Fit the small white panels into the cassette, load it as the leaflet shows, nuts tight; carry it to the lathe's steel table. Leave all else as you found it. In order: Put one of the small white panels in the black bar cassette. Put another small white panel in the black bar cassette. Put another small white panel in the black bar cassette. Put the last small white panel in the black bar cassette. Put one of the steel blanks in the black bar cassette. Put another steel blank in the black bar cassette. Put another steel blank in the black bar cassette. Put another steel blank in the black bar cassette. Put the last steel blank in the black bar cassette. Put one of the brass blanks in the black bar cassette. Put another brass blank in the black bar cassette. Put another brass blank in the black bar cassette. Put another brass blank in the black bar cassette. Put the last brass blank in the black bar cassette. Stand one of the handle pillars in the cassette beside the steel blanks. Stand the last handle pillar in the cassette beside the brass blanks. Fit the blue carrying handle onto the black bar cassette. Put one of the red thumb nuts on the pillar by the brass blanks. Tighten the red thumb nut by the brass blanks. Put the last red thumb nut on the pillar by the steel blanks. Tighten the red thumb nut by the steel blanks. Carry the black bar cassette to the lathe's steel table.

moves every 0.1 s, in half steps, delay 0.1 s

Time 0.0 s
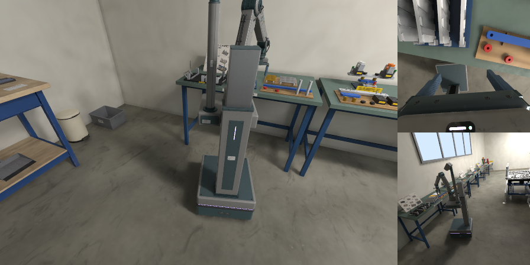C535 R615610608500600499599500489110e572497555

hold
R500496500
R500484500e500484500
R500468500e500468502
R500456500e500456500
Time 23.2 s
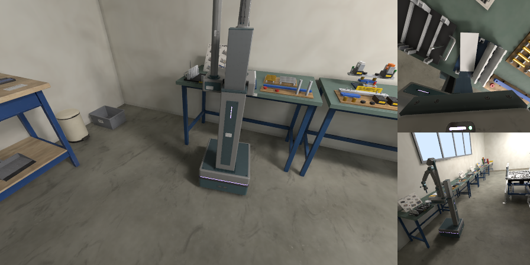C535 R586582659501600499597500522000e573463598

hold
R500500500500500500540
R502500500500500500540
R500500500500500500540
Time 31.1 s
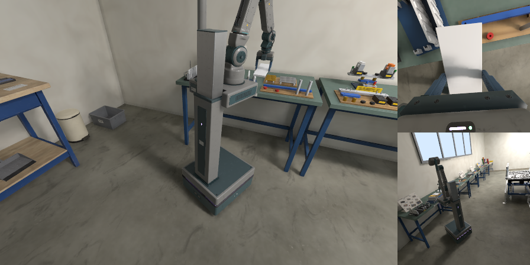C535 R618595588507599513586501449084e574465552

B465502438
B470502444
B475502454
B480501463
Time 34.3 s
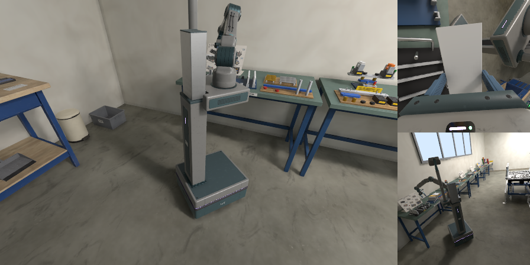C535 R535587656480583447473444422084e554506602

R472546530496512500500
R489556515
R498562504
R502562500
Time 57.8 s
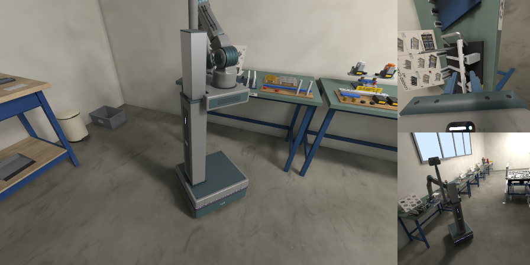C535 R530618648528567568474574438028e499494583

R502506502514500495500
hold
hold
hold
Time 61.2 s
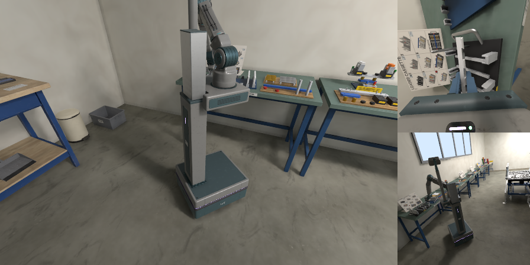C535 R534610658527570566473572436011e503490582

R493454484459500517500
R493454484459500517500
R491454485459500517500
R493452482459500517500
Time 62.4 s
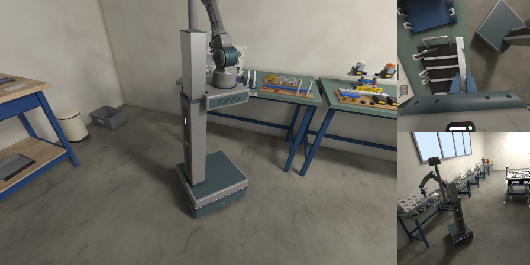C535 R530586648499600501461500408011e512481574

hold
R498486504500490500500
R496474506500476500500
R495478508500456500500
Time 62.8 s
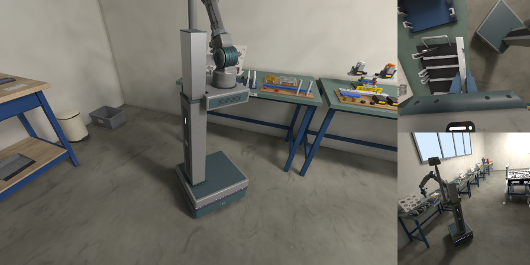C535 R530585648499600500463500407011e513481574

R493492513500440500500
R493500519500428500500
R493500519500424500500
R491500519500424502500
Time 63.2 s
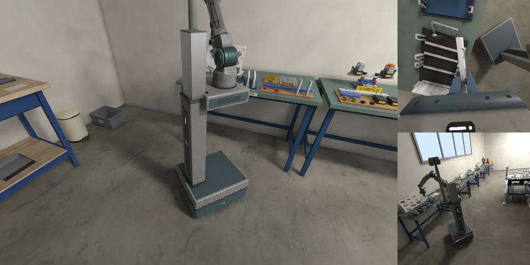C535 R529582650499600500503500400011e516480575

R489500519500424502500
R491498521500424500500e511508515
R491498521500422500500e509508513
R491498519500422500500
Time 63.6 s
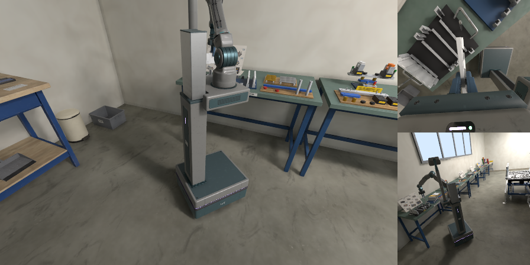C535 R527583654499600499556500417011e520481578

R491498519500422500500
R491498519500424500500
R491498519500424500500
R493498519500422500500
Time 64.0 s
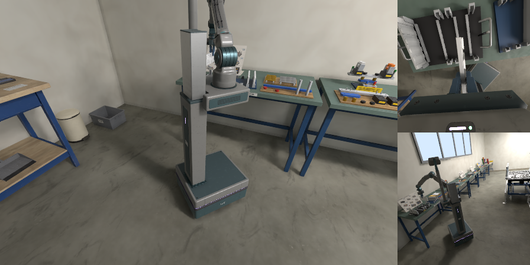C535 R526582658500600499592500461011e523483581

R493498519500422502500
R493500519500424502500
R493500519500424500500
R493500519500422500500
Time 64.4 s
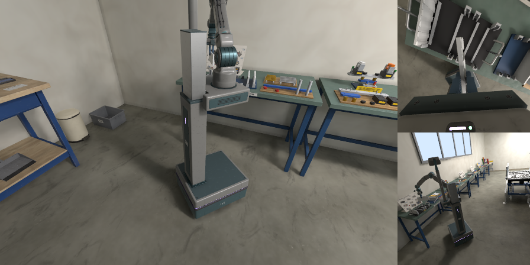C535 R525582662500600499599500517011e527485584

R491498521500422500500e509512515
R490498521500424500500
R489498519500422500500
R491498519500422500500
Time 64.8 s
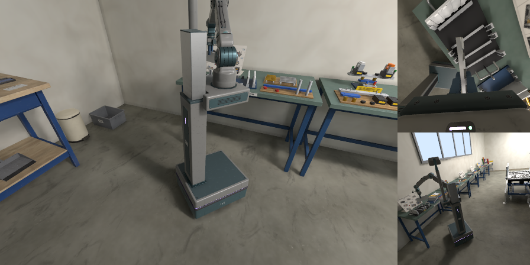C535 R524582666501600499574500567011e530487587

R493498519502424500500
R489498517502424500500
R487498517500422500500
R491498519500422500500
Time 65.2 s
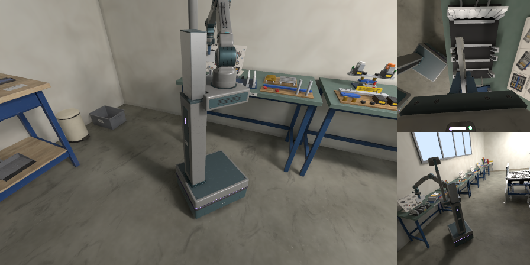C535 R522582671501600500526499597011e533490590

R491498521500422500500
R491498519500424500500
R491500519500424500500e507518516
R491500517500422500500
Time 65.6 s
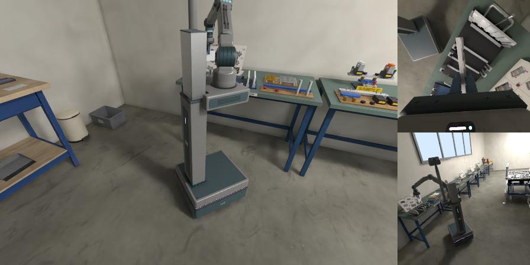C535 R520582676501600501469500595011e537494594

R491498519500422500500
R491502517500426500500
R493510515500430500500
R493526513502446500500
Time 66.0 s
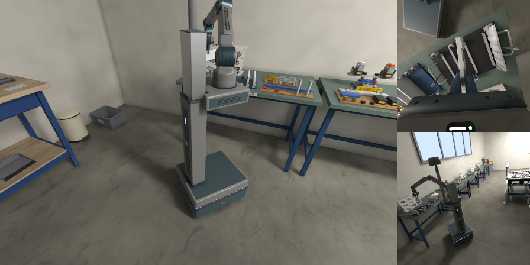C535 R518583681501600501423500564011e539498598

R495542508502466500500
R498556504500484500500
R500562504
R502566502
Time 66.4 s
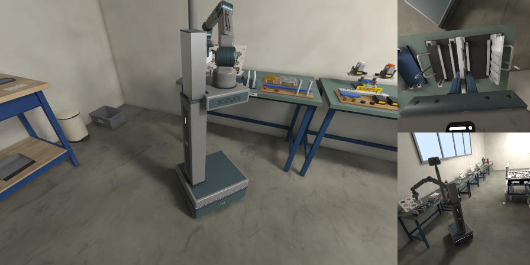C535 R517591683501600501408500540011e540503602

R500566498
R500560496
R502548498
R502526500
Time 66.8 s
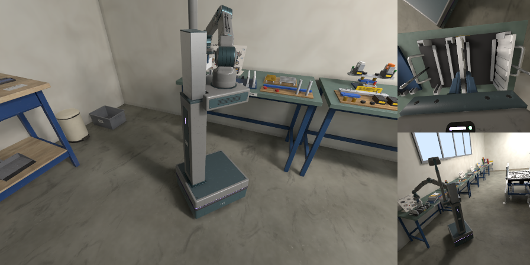C535 R517605683501600501408500540011e540509605

R502508498
hold
hold
hold
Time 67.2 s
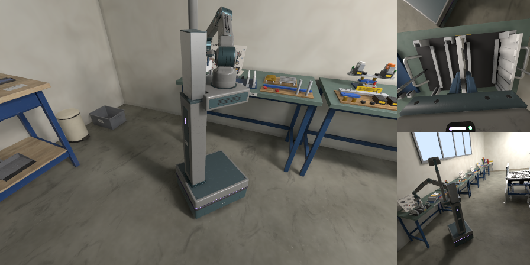C535 R517609683501600501408500540011e540510606

hold
R498500502496498502500
R498504502492498505500
R498508502492500505500
R498510500
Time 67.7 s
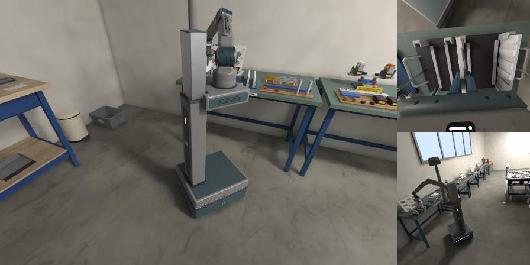C535 R517609683499600498408500539011e541513607

R498508500
R500508502
R502506506
R502504506
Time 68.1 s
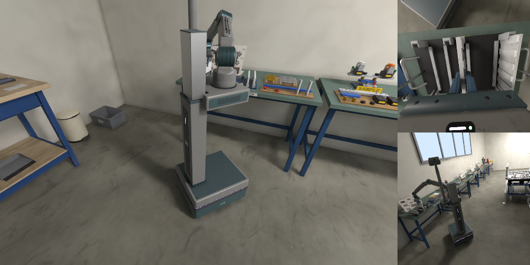C535 R516611683498600497408499539011e541515609

R502504502502500500500
R500508498506500498500
R502508498508500497500
R500508498506500498500
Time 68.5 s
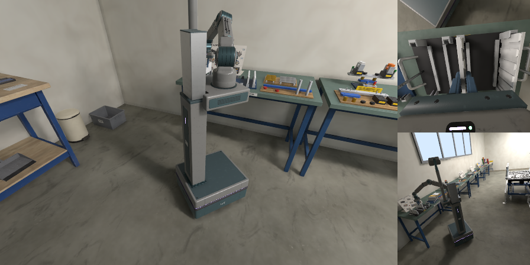C535 R517613684498600498408499539011e541515609

R500510500504500498500
R498512500
R498510500
R500510500
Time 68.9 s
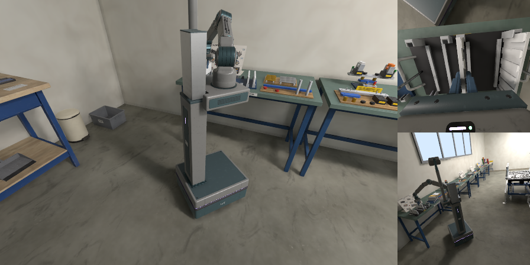C535 R516615684500600501408500539011e540515609

R500510502
R500510502
R500510502
R500510502
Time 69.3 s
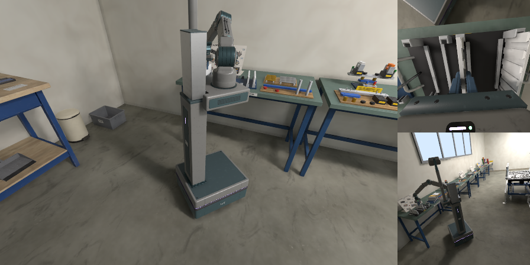C535 R516618684500600500408500539011e540516609

R500510502
R500510500
R500510500e494502500
R500510500e494502500
